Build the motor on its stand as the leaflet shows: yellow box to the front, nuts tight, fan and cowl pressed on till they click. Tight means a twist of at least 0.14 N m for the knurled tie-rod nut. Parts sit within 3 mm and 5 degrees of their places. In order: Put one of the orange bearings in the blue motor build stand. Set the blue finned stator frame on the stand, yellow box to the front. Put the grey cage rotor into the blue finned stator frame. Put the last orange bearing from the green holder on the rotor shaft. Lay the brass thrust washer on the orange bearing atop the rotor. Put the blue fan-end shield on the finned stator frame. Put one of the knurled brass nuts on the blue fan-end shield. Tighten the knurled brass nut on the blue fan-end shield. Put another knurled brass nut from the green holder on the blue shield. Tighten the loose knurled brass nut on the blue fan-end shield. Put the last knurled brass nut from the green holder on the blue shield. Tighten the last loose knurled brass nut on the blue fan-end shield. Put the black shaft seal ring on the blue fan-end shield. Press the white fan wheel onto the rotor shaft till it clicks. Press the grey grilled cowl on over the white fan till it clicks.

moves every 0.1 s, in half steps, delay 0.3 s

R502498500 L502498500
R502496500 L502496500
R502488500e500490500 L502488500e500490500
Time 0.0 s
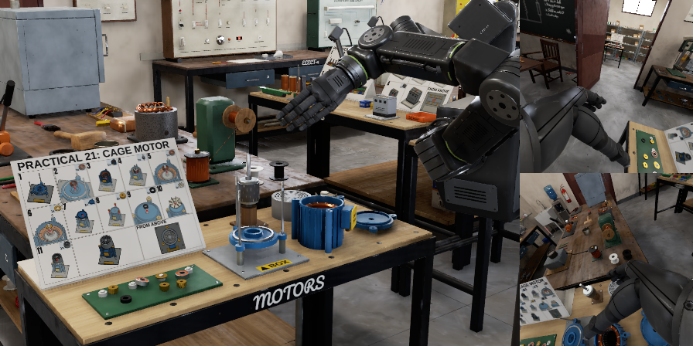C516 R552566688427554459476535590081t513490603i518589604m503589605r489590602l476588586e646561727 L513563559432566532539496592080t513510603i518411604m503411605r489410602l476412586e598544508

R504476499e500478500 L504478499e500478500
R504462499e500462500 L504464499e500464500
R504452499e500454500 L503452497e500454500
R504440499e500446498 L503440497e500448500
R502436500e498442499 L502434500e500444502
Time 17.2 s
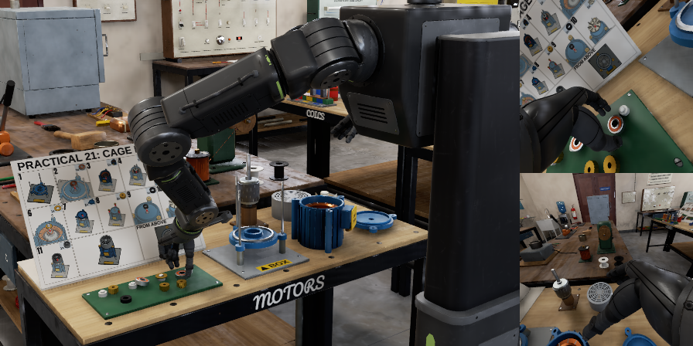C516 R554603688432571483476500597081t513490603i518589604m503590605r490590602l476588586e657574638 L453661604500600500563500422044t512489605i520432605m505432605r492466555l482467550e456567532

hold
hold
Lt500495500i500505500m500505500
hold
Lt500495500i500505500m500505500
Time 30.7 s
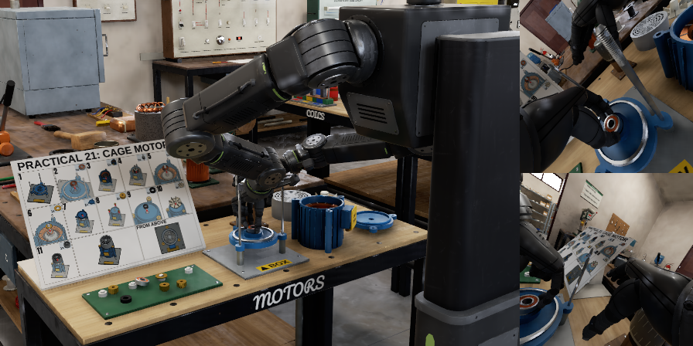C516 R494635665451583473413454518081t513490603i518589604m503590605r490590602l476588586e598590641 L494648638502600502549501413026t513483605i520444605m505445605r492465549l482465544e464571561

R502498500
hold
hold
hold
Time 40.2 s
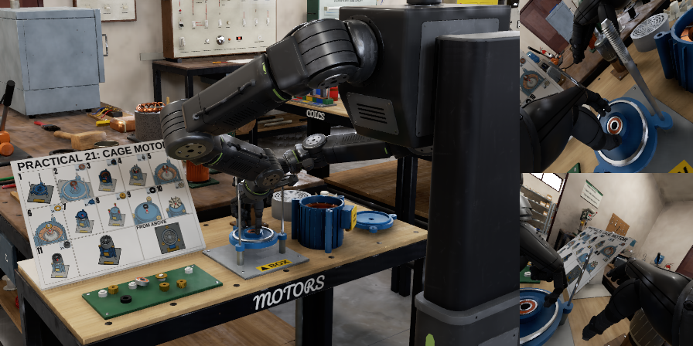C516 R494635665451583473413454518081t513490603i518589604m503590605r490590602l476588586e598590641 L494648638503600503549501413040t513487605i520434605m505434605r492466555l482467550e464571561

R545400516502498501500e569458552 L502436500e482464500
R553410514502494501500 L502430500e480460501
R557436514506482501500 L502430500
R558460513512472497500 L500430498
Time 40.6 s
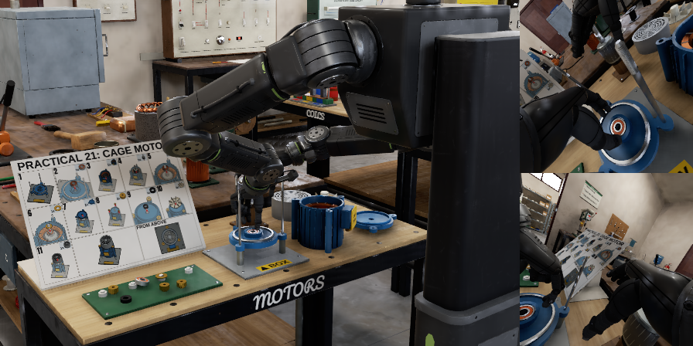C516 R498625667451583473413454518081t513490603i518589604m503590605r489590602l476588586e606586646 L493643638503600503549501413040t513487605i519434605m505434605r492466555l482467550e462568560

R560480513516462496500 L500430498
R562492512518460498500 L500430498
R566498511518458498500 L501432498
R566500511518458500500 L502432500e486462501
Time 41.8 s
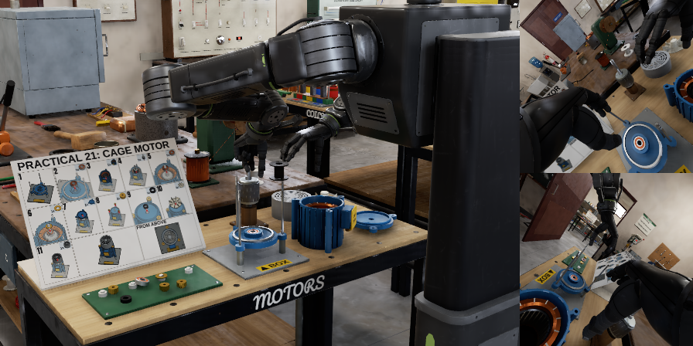C516 R530618674470592474421461453081t513490603i518589604m503590605r489590602l476588586e617577653 L497611640502600504546503411040t513487605i519434605m505434605r492466555l482467550e457553562

R566504509518458496500e505460523 L563484522505522505500
R566504509518458498500e507454523 L563486524505522505500
R566504509520458497500e508446527 L563486522505522505500
R562502510518460498500e506436527 L560486521507520503500
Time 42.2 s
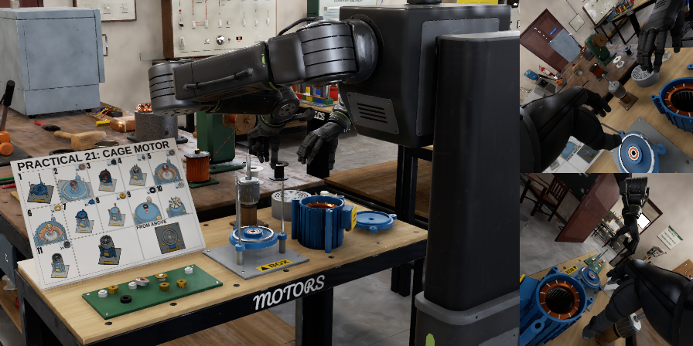C516 R541619677477595479434469432081t513490603i518589604m503590605r489590602l476588586e620571657 L507608644500600507535506406040t513487605i519434605m505434605r492466555l482467550e459553567

R545500506514472497500 L542490515505514503500
hold
R508498498
hold
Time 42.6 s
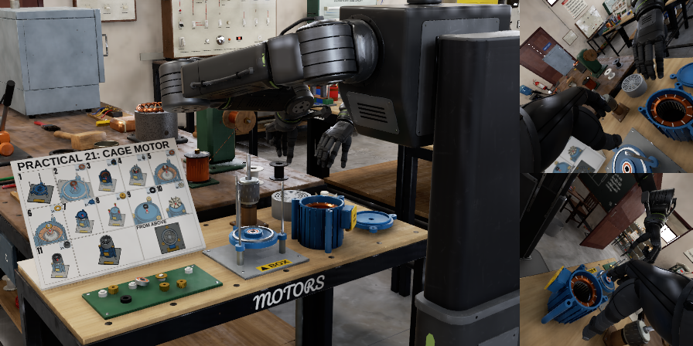C516 R551620679482597485451478416081t513490603i518589604m503590605r489590602l476588586e622561661 L517606648499600510524510403040t513487605i519434605m505434605r492466555l482467550e463553574

L499498496
hold
hold
hold
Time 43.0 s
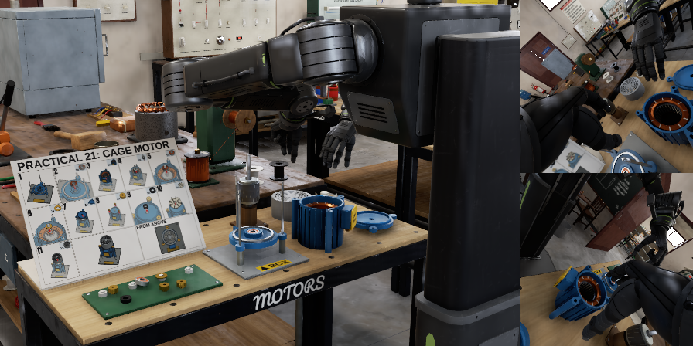C516 R552620679483598485452479415081t513490603i518589604m503590605r490590602l476588586e622561662 L517605648499599510523510403040t513487605i519434605m505434605r492466555l482467550e464553575

R499498496
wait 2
Lt500501500i500499501
Lt500506501i500494502m500496501r500500503l500500501
Lt500514500i499487501m499488501r499500521l501502512
Lt500519499i498481499m498481501r497478542l499492532
Lt500517498i498487498m498481499r497455542l495464538
Li499491498r499447522l493448523
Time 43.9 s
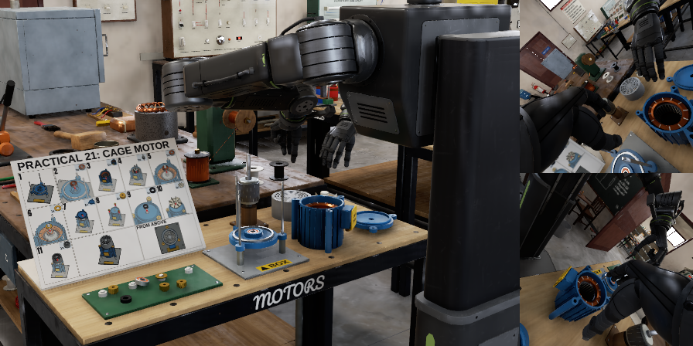C516 R552620679483598485452479415081t513490603i518589604m503590605r490590602l476588586e622561662 L517605648499599510523510403048t512491605i520429607m505432606r492466558l482468551e464553574

Lr500469505l496459504
Lr501486498l500481496
Lr500494499l500492496
R494504493t500505501i500495501m500494500r500494500l500496502 L512504497502508501500t500496501i500505501m500506500r500503499l500508503
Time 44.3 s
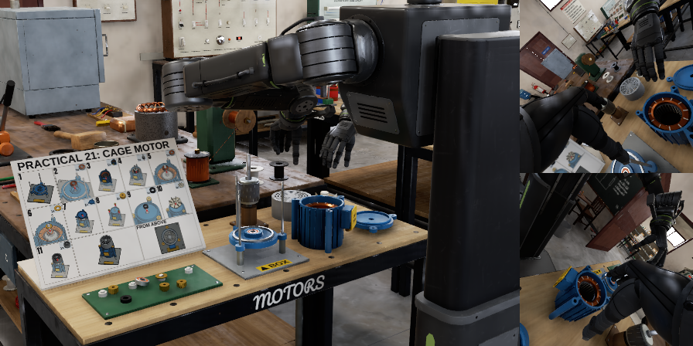C516 R552620679483598485452479415081t513490603i518589604m503590605r490590602l476588586e622561662 L517605648499599510523510403080t512509604i518412605m503411605r489419604l477426592e464553574

R487514489t500511501i500489501m500489500r500489500l500492504e484498502 L534516496505522505500t500490501i500511501m500512500r500511500l500511504
R480522484t500511501i500487501m500488500r500488500l500492504e476496503 L552528496510536506500t500485501i500513501m500512500l500512502
R477526483t500512500i500489500m500488500r500488500l500494503e472494504 L563534498512542507500t500488500i500511500m500512500r500511500l500510500
R477528483t500511500i500489500m500488500r500488500l501493502e472500502 L565536495512544507500t500490500i500511500m500512500r500511500l500508499
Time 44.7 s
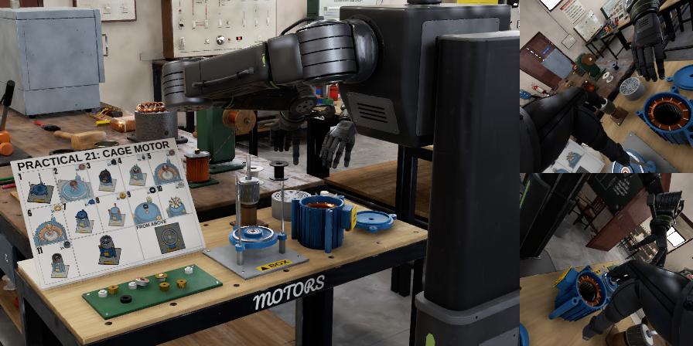C516 R551621678483598485452479415080t513493604i518585605m503586605r490586602l476585587e621561662 L518606648498599511520511403080t513507604i518415605m503414605r490415602l477423591e464553575

R479528482t500512500i500489500m500488500r500488500l501489502e473506500 L561540496512544509500t500489500i500510500m500512500r500511500l500502499
R484526485t500512500i500489500m500488500r500488500l500489501 L552546496510540508500t500489500i500511500m500512500r500512500l500503500
R489526488t500502500i500499500m500499500r500494500l500491500 L542554496508530506500t500491500i500505500m500505500r500505500
R492526492t501513498i500493499m500497499r500496500l500493500 L530562495505518503500t500497500i500505500m500504500r500504500e520532506
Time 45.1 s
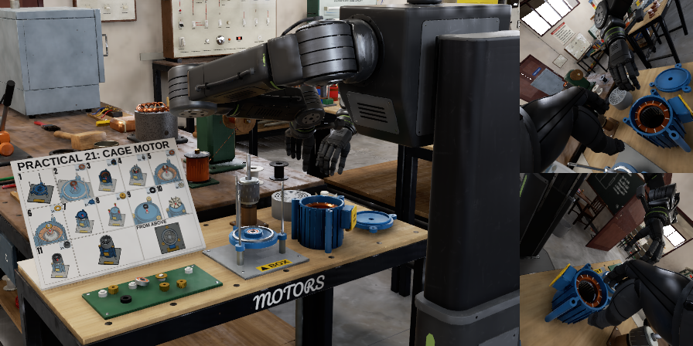C516 R548625676483597485452479415049t513508605i518569606m503570605r490570602l477575591e618560662 L528612648497598517496517402049t513492605i518431606m503431605r490430603l477436592e467557577

R497526495t500502500i500497500m500497500l500499500 L518570496m500501500
R497526497i500499500m500498500l500498500 L507576496t500499500i500503500m500502500
R499524496t500510498i500493499m500496500 L501580498t500498500i500501500
R499520496t500501500i500499500m500499500l500499500 L501566496
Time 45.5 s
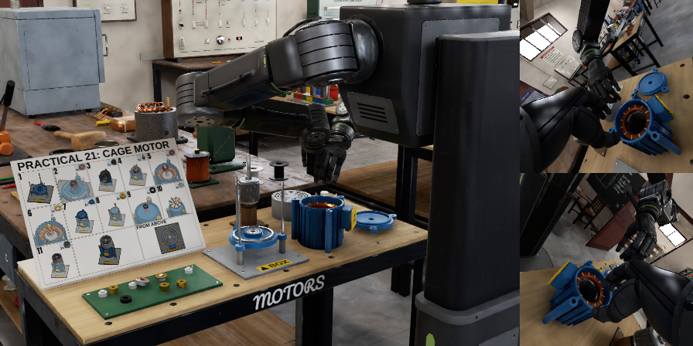C516 R546630675483597485452479415030t513519604i518561605m503563605r490561602l477563592e615563661 L535621648497597522479521404031t513483605i518439606m503439605r490439603l477438592e470562578

Rm500499500l500499500 L501540496
Rt500495501
hold
R501498498 L500500498
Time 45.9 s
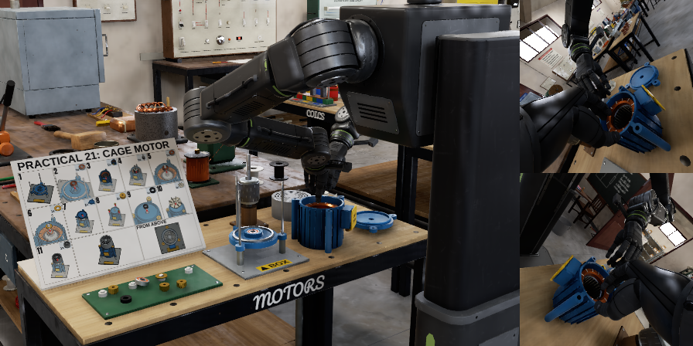C516 R546634674483597485452479415023t513523604i518557605m503560605r490560602l477562592e613565660 L536634648497597522479521405028t513481605i518441606m503440605r490439603l477438592e473570576

hold
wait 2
R499510496 L498508499
R499520496 L497520497e505504503
R497528497 L497528497e506508501
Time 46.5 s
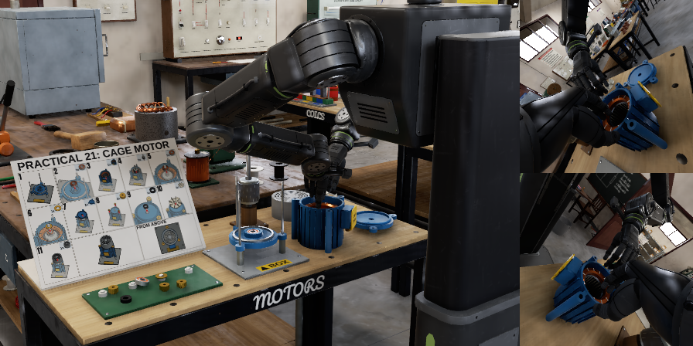C516 R546635674483597485452479415027t513519604i518559605m503560605r490560602l477562592e613565660 L536635648497597522479521405028t513481605i518441606m503440605r490439603l477438592e474570576

R499528496 L497530497
R499528496 L500528498
R501528496 L500526498
L500518498
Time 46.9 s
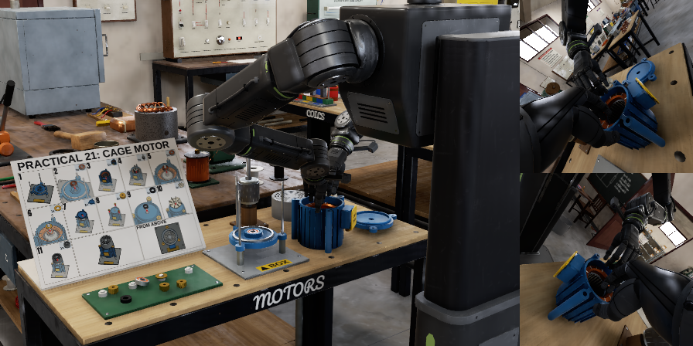C516 R545639674483597485452479415027t513519605i518559605m503560605r490560602l477562592e611567659 L535639648497597522479521405028t513481605i518441606m503441605r490439603l477438592e474571576

R499508496
hold
hold
hold
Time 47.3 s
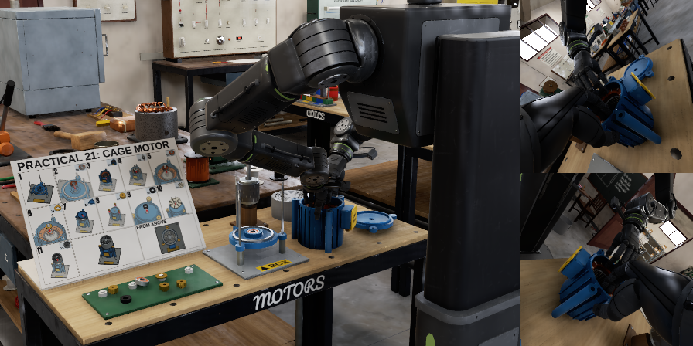C516 R545642674483597485452479415027t513519605i518559605m503560605r490560602l477562592e609569658 L535643648497597522479521405028t513481605i518441606m503441605r490439603l477438592e476574575

Rt500505500i500495500m500495500r500495500l500496500 Lt500494500i500506500m500505500r500506500l500504500
R501498498
Rt500505500i500494500m500495500r500495500l500495500 Lt500494500i500507500m500505500r500506499l500505500
Rt500504500i500494500m500495500r500495500l500495500 Lt500494500i500502500m500505500r500506499l500505500
Rt500504500i500499500m500495500r500495500l500495500 Lt500495500i500502499m500505500r500506500l500505500
Rt500504500m500495500r500494500l500494500 Lt500494500m500505500r500500499l500505500
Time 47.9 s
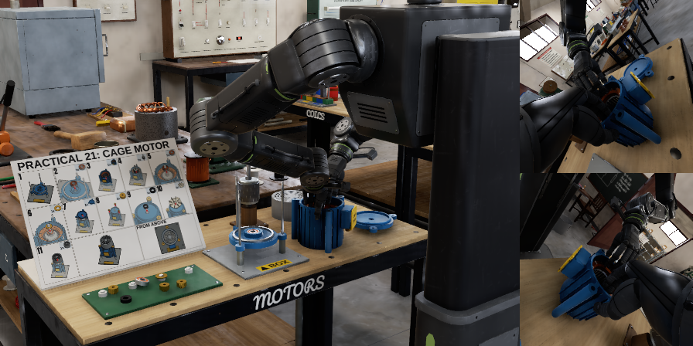C516 R545643674483597485452479415019t513524605i518555606m503555605r490556602l477558592e609569658 L535643648497597522479521405019t513476605i518445606m503445605r490445603l477442592e476574575

Rt500504500i500500499m500495500r500500499l500494500 Lt500494500m500505500r500499499l500505500
Rt500505500m500495500r500500499l500494500 Lt500494500m500505500l500505500
Rt500505500m500495500l500494500 Lm500501500l500504500
Rt500505500m500499500 Lt501491496i500505499m500503498r500501500
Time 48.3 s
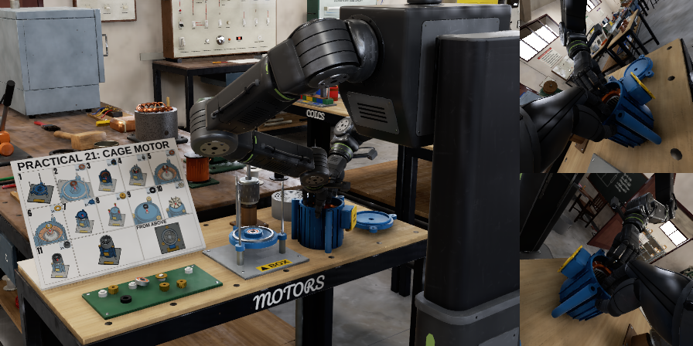C516 R545642674483597485452479415011t513528605i518555606m503550605r489552603l477551592e609569658 L535642648497597522479521405009t513470605i518446605m503451605r489446602l477448592e476574576

Rt500505500 Lt502479489i500511496m500506496r500503499
Rt501507497i500496499m500497498l500501500 Lt504470482i499517494m501510495r500505499
Rt502519491i500490497m500493497r500497499 Li499513495m501510495
Rt504529484i499485495m501489495r501495498 Li499510496m501511495r501506498
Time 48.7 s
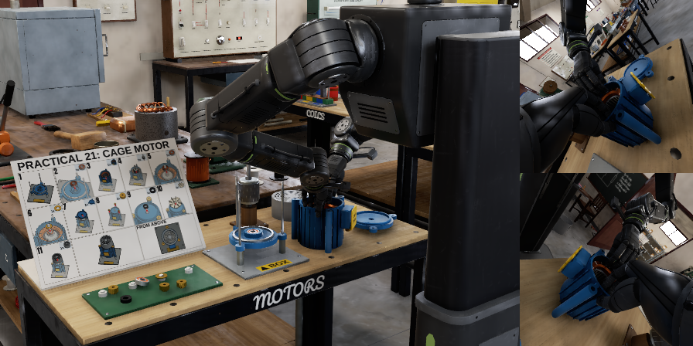C516 R545642674483597485452479415006t512532605i518554605m503547606r489554602l477545592e609569658 L535642648497597522479521405003t513465605i518448605m503452606r489445602l477453592e476574575

Rt505530482i499487495m501488494r501494498 L500498498500500500500
Rt505529484i499490496m501487494
Rt505528484
Ri500490496m499488494
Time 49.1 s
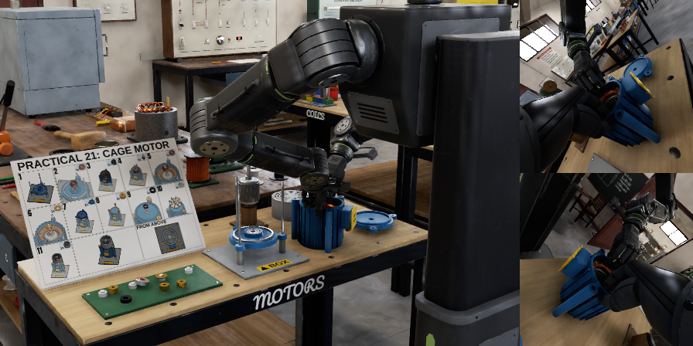C516 R545643674483598485452479415000t512536604i517547603m504547606r490553602l477546592e609569658 L535643648497597522479521405000t513463603i517452604m504452605r490446602l477453592e476574575

hold
hold
R499478496 L500480500
R500458498 L500458500500500500500
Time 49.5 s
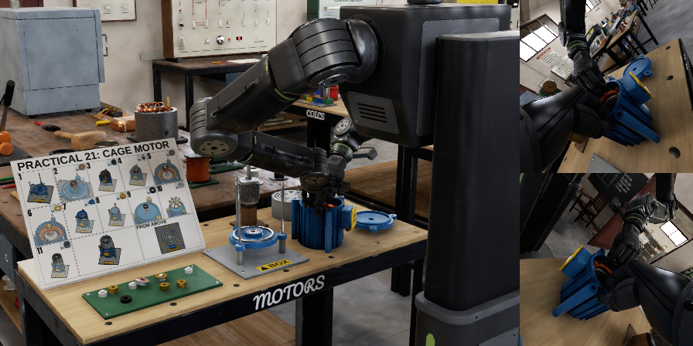C516 R545643674483598485453479414000t512536604i517547604m505546606r490553602l477546592e609569658 L535643648497598522478521405000t513463603i516452604m505452605r490446602l477453592e476574575

R501424496500508502500e550460519 L496424501500508500500
R506396490500516502500e571446523 L493396497502514500500
R511372487500524502500e583440522 L491372496502522500500
R513364485500526502500e582436516 L491364496502524500500
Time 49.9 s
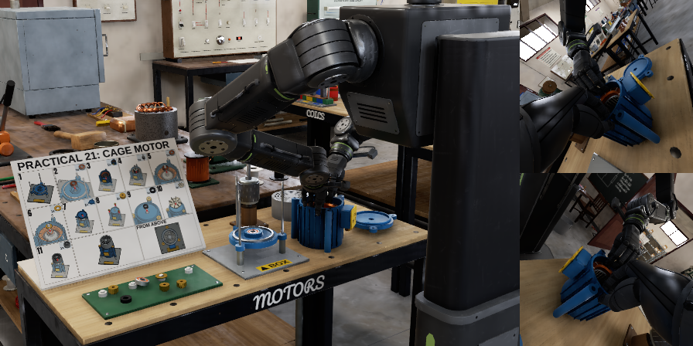C516 R545640675484598485452479415000t512535604i517547604m503546606r490553602l477546592e612567660 L535640649497598521478520404000t513463603i516452604m505452605r490446602l477453592e474571576

R511364487499526502500e572440510 L490364500500526500500
R511370487498526500500e566444503 L488368501500526500500
R509372488498526500500e558444501 L488370503500526500500
R509374486498528500500e553446498 L486370501502526500500
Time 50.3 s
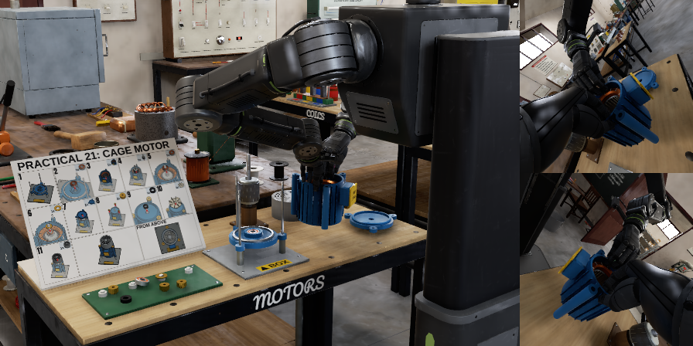C516 R547621673482598489442480421000t512536604i517547604m503546606r490553602l477546592e627556662 L534621649500598522467521408000t513463603i516452604m505452605r490446602l477453592e466555577

R502382481499526502500e544452496 L481378496502526500500t505474485m499511494
R490396474499526502500e528460498 L469390489502524500500
R462424460500522500500e501472504 L445420476500522500500
R437452449500520500500e476486510 L420448463500518500500
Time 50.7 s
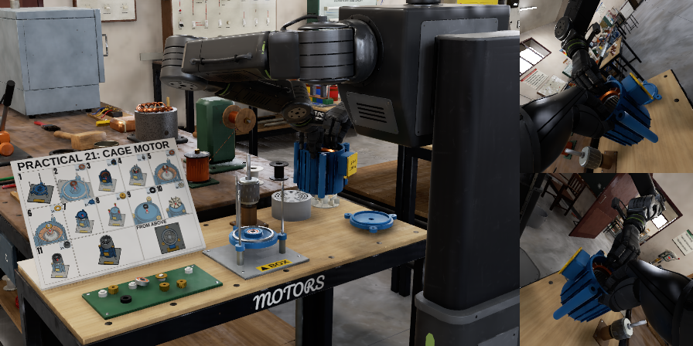C516 R548600672480598491431480431000t512536604i517547604m503546606r490553602l477546592e638547662 L531601650503598522453520414000t512463603i516452604m504452606r490446602l477453592e462534577

R414476438500518500500e453494517 L399472454500516500500e488402439
R407486435499518502500e441496518 L394484449501516498500e504394448
R418490441499516502500t507528483m501488493r500495498e444494517 L405488454501512498500e521398466
R437490451500512502500e451494511 L426488464502508500500e529412485
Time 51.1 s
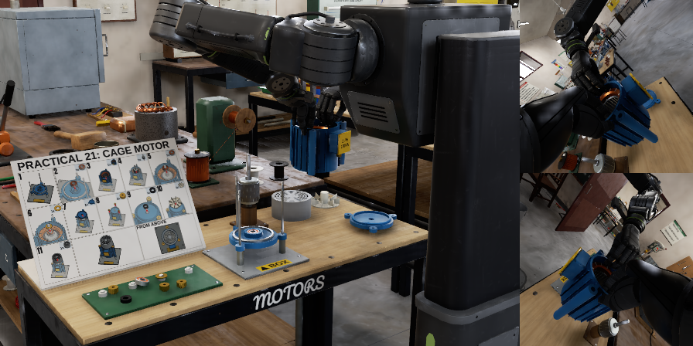C516 R542589666479598494423480440000t512536604i517547604m503546606r490553602l477546592e636543663 L522590646505598521442520421000t512463603i516452604m502452606r490446602l477453592e459517568

R452492460500510502500e455494510 L444488470500506500500e517448486
R457494465500508502500e457496508 L450490471500508502500e498484476
R443494458500510502500e445492509 L437490465500510500500e477510454
R424494446500514502500e426488509 L413492454500512502500e466524434
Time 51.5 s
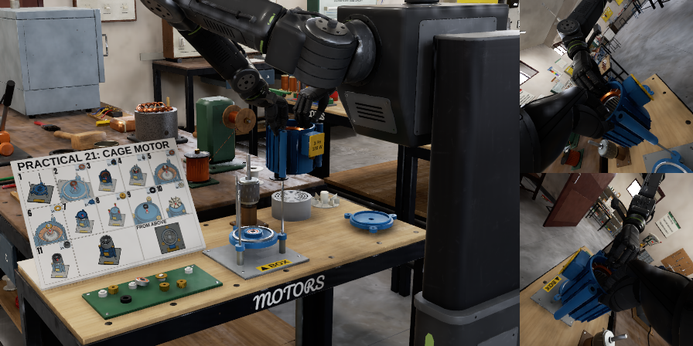C516 R528589658479598495418480447000t512536604i517547604m504546606r490552602l477546592e628542665 L507589639508597521436521426000t512464603i516452604m502452605r490446602l477453592e461503563

R411500436500516502500e412486508 L399500447498514500500e463536429
R411506434500516502500e411486504 L399508447499512502500
R435506451e428492500 L425510460499510502500
R467502473e459496499 L460502477
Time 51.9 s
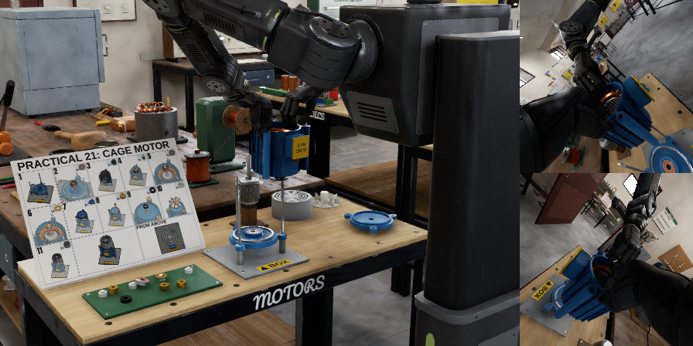C516 R518589651479598496415479452000t512536604i517547604m504546606r490552602l477546592e617540667 L496589634510597521432522430000t512464603i516452604m502452605r490447602l477453592e456506552

Rt506527485i500489495m500488493e484498500 L489496490
R506492499
hold
hold
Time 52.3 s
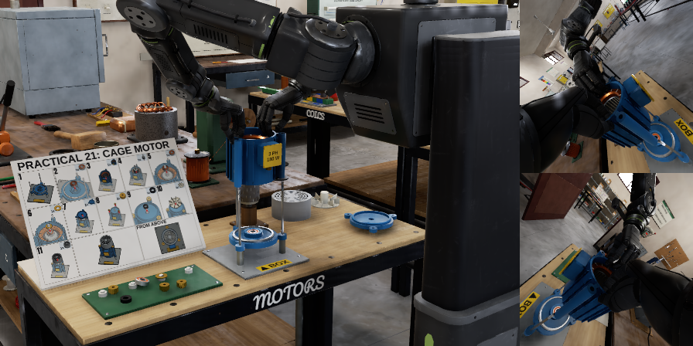C516 R506592644478598497412479456000t513536603i517547604m504546606r490552602l477546592e609539667 L483592628510598519427521434000t512464603i516452604m502452605r490446602l477453592e453510546

L501490496502498500500t506473485i501510496m502513493r500506498l500501500
hold
hold
R508492498 L503492497500498500500
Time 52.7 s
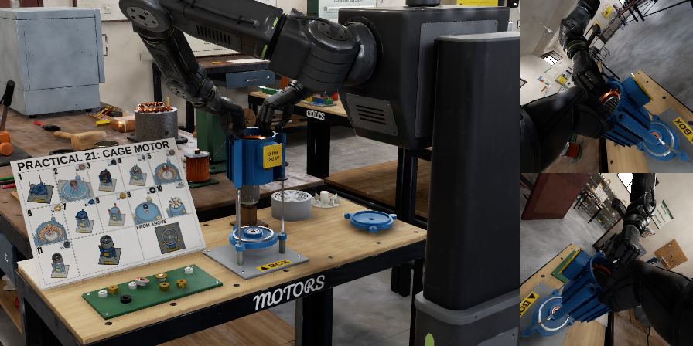C516 R507591644478597497412479457000t513536603i517547604m505546606r490552602l477546592e608539667 L484592628510598519427520434000t512464603i516452604m502452606r490446602l477453592e453510546

R510494500498500500500 L506492499498498499500
R510496500496500499500t506528485m499486492l500499500 L508494498496498499500
R510498500493500497500 L508496498494498499500
R508500500 L508498498496496499500
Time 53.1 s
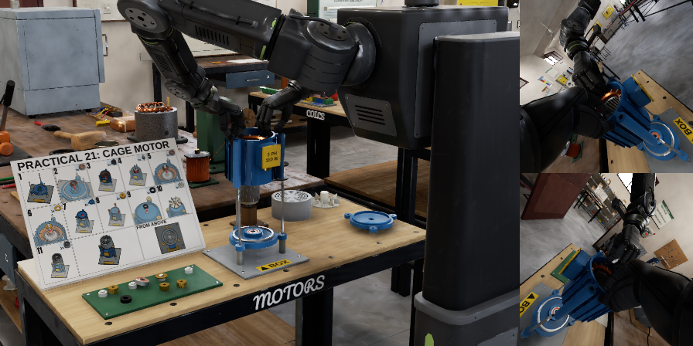C516 R506592644478597497412479456000t513536603i517547604m505546606r490553602l477546592e608539667 L483592628510598519428521434000t512464604i518453604m501452606r489447602l477454592e453510546

R508502498 L505500497
R506502499 L503502497e493518504
R505502497 L503502495500498500500i499509497m503513492e492520502
R505504497 L503504495
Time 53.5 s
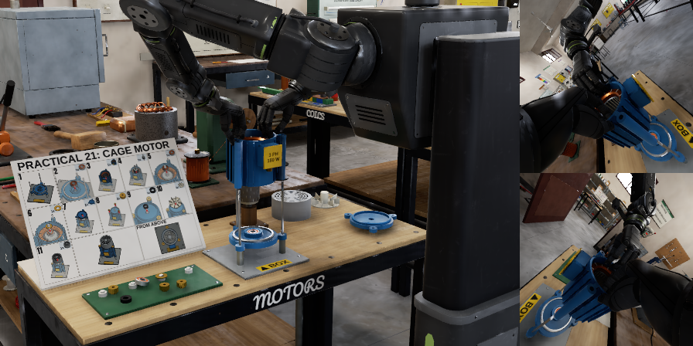C516 R507593644479598494412479457000t513536604i517547604m504546606r490552602l477545592e609541667 L484592629511598516428519433000t512464604i518453604m501452606r489447602l477454592e454510548

R505506497 L503506495
R505504497 L501504498
R504504499 L501504498e494524501
R506502499 L501502498e494524499
